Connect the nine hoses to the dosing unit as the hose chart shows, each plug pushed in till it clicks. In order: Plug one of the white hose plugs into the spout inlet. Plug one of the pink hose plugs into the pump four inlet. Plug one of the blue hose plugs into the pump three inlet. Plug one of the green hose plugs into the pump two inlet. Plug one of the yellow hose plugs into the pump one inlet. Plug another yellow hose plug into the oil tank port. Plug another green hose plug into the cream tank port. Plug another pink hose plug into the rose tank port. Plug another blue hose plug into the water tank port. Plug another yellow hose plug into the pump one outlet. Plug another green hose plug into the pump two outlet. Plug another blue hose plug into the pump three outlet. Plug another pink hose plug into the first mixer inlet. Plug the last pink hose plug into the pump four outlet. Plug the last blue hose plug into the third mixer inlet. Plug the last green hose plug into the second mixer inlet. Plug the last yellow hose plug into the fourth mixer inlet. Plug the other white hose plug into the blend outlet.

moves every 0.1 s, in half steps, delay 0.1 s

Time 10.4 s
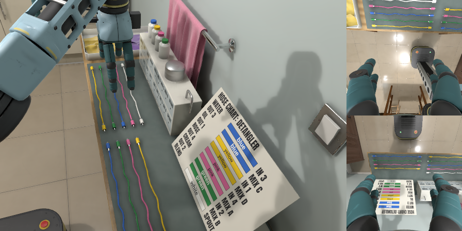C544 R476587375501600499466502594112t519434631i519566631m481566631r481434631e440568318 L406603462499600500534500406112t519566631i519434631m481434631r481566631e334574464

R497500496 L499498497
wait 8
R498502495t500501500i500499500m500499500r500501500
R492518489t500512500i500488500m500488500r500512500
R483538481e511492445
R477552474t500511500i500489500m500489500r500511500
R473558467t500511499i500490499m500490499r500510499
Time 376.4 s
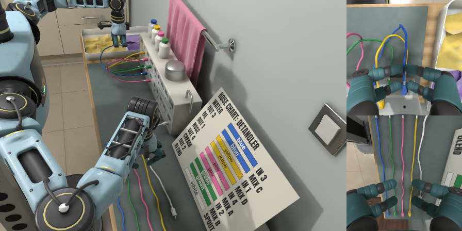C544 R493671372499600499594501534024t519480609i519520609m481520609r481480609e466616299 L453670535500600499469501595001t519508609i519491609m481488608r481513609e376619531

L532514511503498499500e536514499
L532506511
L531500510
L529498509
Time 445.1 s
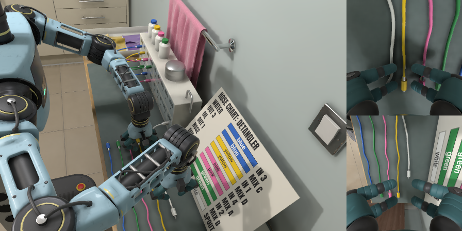C544 R516670348499600499594501534024t519480609i519520609m481520609r481480609e460614295 L488700409501600498405500469023t519519609i519480609m481480609r481520609e445637473

L497508501
L497506501
L500506500
hold
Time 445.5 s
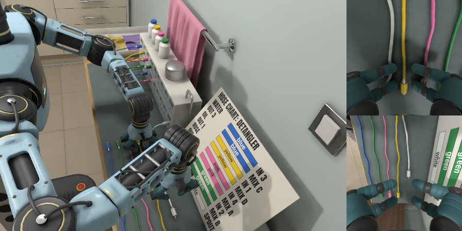C544 R516670348499600499594501534024t519480609i519520609m481520609r481480609e460614295 L488701409501600498405500469023t519519609i519480609m481480609r481520609e445638473

L497504501
hold
L497504501
L497506501i500501500
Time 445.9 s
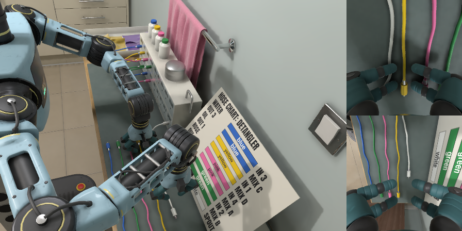C544 R516670348499600499594501534024t519480609i519520609m481520609r481480609e460614295 L488702408501600498405500469023t519519609i519480609m481480609r481520609e445638473

L497506501r500500501
L497498501
hold
hold
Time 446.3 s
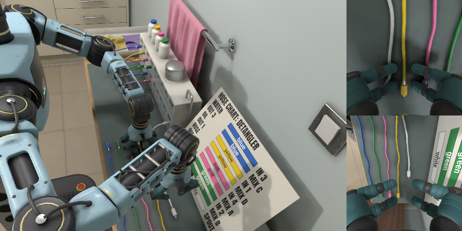C544 R516670348499600499594501534024t519480609i519520609m481520609r481480609e460614295 L488702408500600498405500469022t519519609i519481609m481480609r481519608e445638472

hold
hold
hold
hold
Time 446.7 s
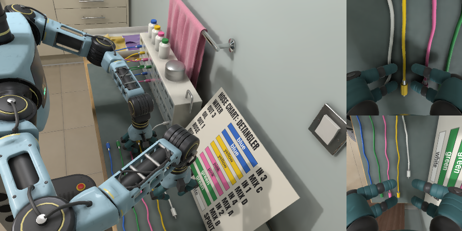C544 R516670348499600499594501534024t519480609i519520609m481520609r481480609e460614295 L488702408501600498405500469022t519519609i519481609m481480609r481519609e445638472

Lt500495499i500505500m500505500r500495500
Lt500495500
Lt500495500i500505500r500495500
Lt500495500i500505500m500505500r500495500
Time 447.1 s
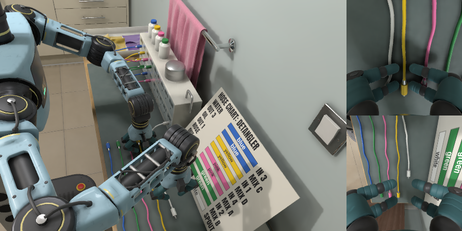C544 R516670348499600499594501534024t519480609i519520609m481520609r481480609e460614295 L488702408501600498405500469014t519515609i519485609m481484609r481515609e445638472

Lt500495500i500505500m500505500r500495500
Lt500495500i500505500m500505500r500496501
Lt500495500i500505500m500499500r500501500
Lt500495500i500505500
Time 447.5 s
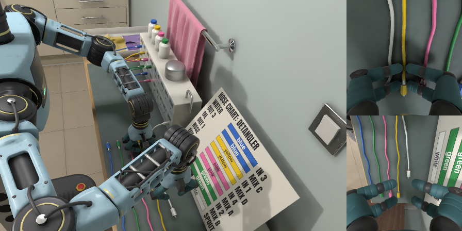C544 R516670348499600499594501534024t519480609i519520609m481520609r481480609e460614295 L488702408501600498405500469003t519509609i519490609m481487610r481512609e445638472

Lt500495500i500505500
Lt500495500i500505500
L497502501t500494499i500506499
Lt500497497i500503497m500503499r500498499
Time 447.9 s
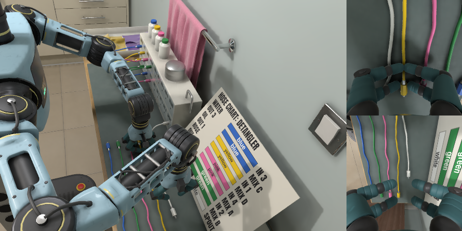C544 R516670348499600499594501534024t519480609i519520609m481520609r481480609e460614295 L488702408501600498405500469000t519506611i519492611m481485609r481513608e445638472

Lt500496496i500506495m500506497r500495498
hold
hold
hold
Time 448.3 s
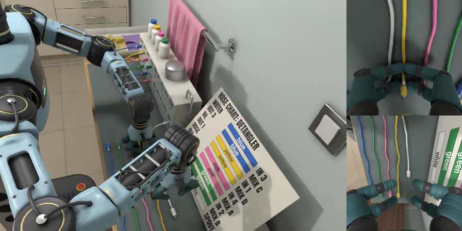C544 R516670348499600499594501534024t519480609i519520609m481520609r481480609e460614295 L488702408501600498405500469000t519506610i519492610m481487609r481512608e445638472

hold
L497502501
hold
hold
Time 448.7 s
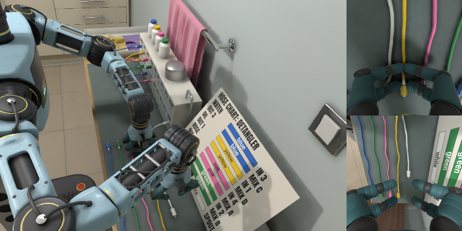C544 R516670348499600499594501534024t519480609i519520609m481520609r481480609e460614295 L488702408501600498405500469000t519506610i519492610m481487609r481512608e445638472

hold
L498492499t500494495i500509494m500507496r500494497
L498484499
L496478498
L496476498
